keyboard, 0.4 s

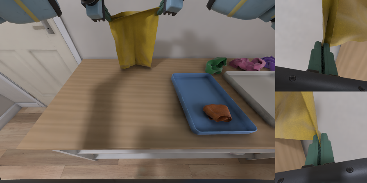R 98 66 530, -24 57 78, 0 -81 59, 2. L -136 87 533, 15 59 80, 0 81 -59, 2. Base. Head 0 49. Camera 1144, 0 75 66, 100 0 0

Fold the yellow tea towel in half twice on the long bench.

R> a1 f37 s34 k4 z2 L> d1 f35 s31 k4 x1
